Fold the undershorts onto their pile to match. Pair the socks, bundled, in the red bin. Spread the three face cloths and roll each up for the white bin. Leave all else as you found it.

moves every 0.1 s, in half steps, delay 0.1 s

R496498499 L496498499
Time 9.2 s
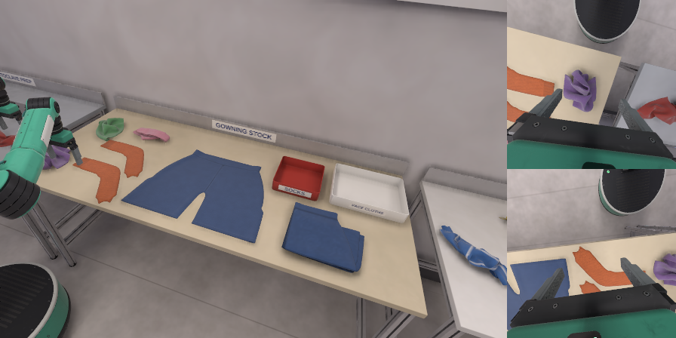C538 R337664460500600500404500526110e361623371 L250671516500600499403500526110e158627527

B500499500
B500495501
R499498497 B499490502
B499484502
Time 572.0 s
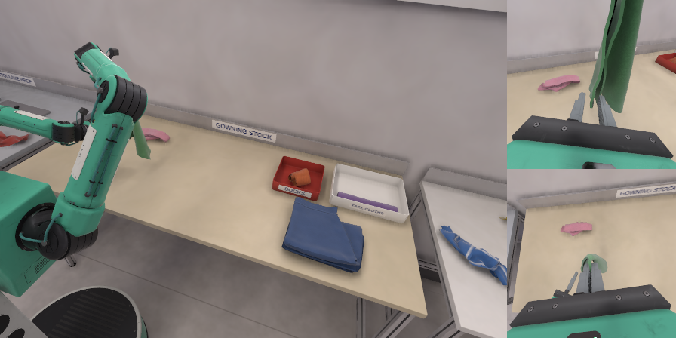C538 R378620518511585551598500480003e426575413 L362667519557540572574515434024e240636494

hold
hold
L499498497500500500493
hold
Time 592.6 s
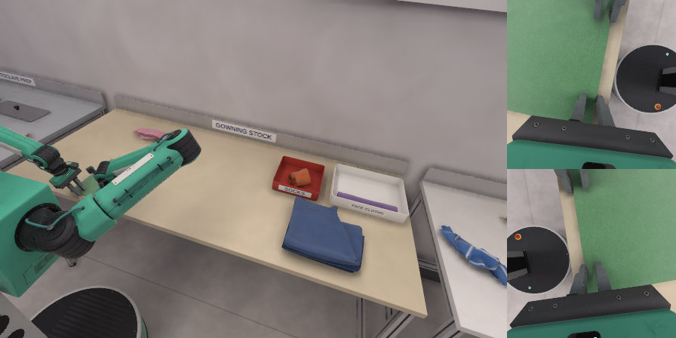C538 R363721463475594522530486594018e456624434 L326722473532595504470514406021e221642488

R502500505505500498496 L504502508504500500496
R502498505504500500500 L504502508507500498500
R502498505504500500495 L502500505505500498495
L503500503505500498500
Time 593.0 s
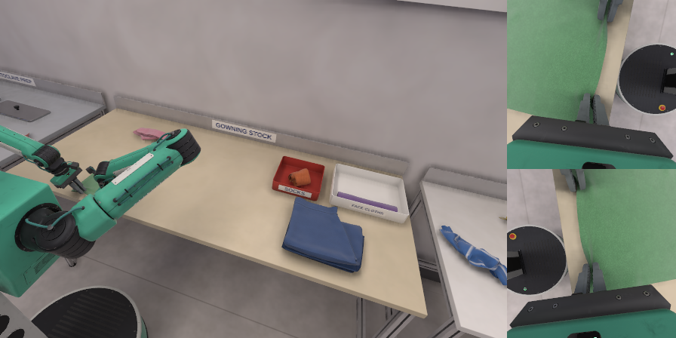C538 R364721464477594525529482594006e456624434 L327722475533594507470517406007e222642488

R500500500503500499500 L503500503
R500500500503500499500 L500500500503500499500
hold
hold
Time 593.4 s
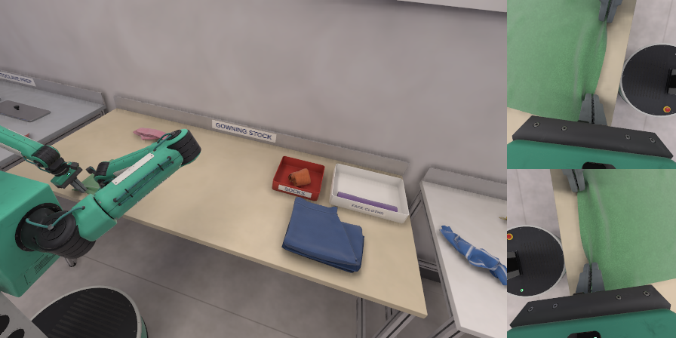C538 R364721465477594527529480594003e456624434 L327722476534594509470520407002e221643488

hold
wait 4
R501492498490500503500 L500492500490500505500e510484502
R500482500479500505500 L500484500479500509500
R501478503474500507500e502482490 L502480501475500510500
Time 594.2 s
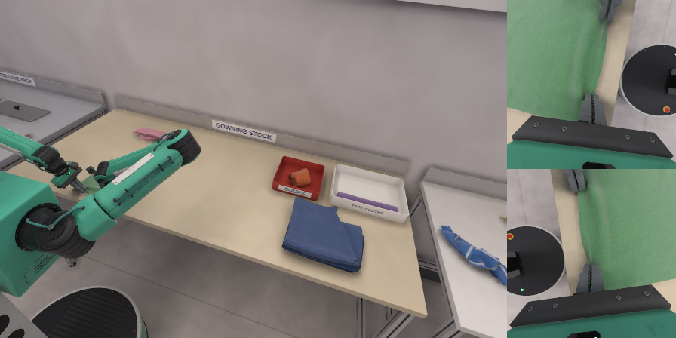C538 R364721465477594525529483594003e456623434 L327722476533594507470517406002e222641488

R501480503474500507500 L501480503474500507500
R501484503475502510500 L500482504474500507500
R502488505475502510500 L500486504474500507500
R504490508474500507500 L502488505473500509500
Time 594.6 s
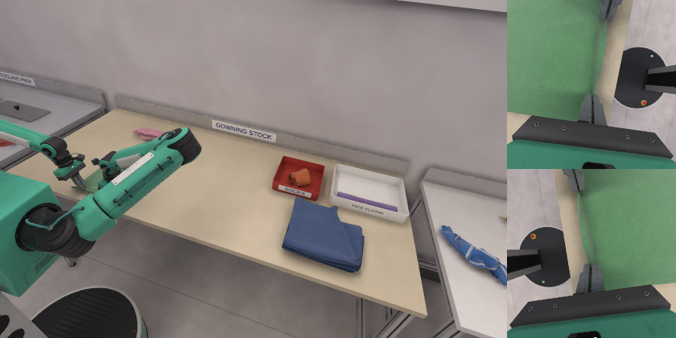C538 R364717466471596507530502595003e457622432 L327718477527596489470498405002e223639488

R504490508474498507500 L504490508473500509500
R504490508473500509500 L504490508476500508500
R504490508473500509500 L504490508476500508500
R503492510474500507500 L505492510474500507500
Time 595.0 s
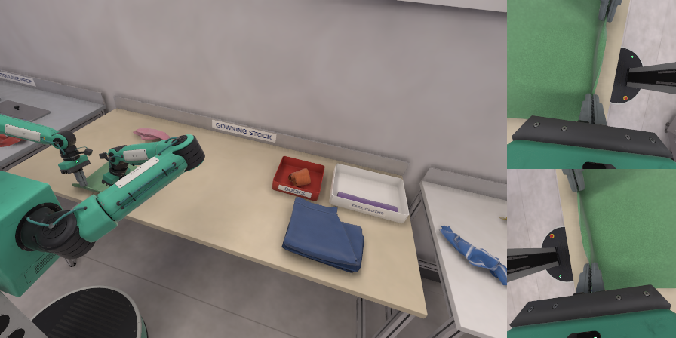C538 R365715468464592486529525592003e460630433 L328715479521593469471475408002e227641490

R504494512474500507500 L505494510474500507500
R504496512473500509500 L505496510473500509500
R505498510471500510500e490536520 L505498510469500510500e533516514
R505502510469500510500e482536525 L505502510469500510500
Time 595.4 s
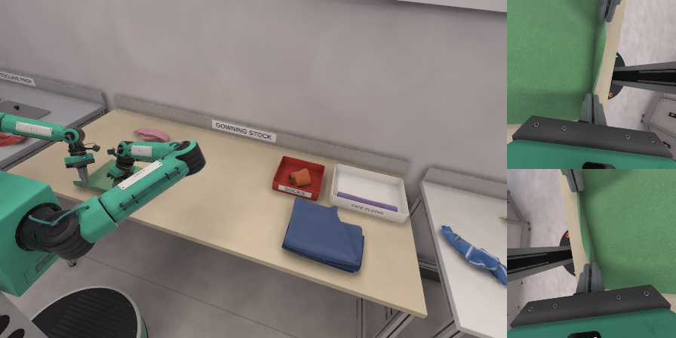C538 R366714471460587471527542587003e459636435 L329715482516587453473458413002e231644492

R504504512467500509500 L504504512469500510500
R504506512466500511500 L504506512468502512500
R505510515468500512500 L503508514468502512500
R505512515469500510500 L505512515469500510500
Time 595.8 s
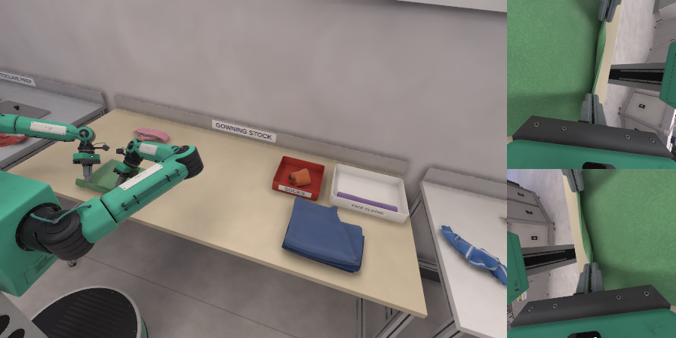C538 R367715473453574451523563574003e456644439 L330716485510574434476437426002e238649496

R504512512469498508500 L505512515471500509500
R502508507481498506500 L502506507481500506500
L500502500
hold
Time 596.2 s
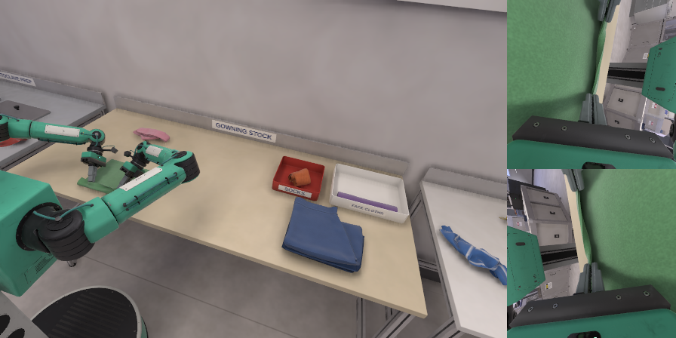C538 R368717477450560437518578560003e452652444 L331718488506560420481422440002e245655498

hold
L500498500
hold
hold
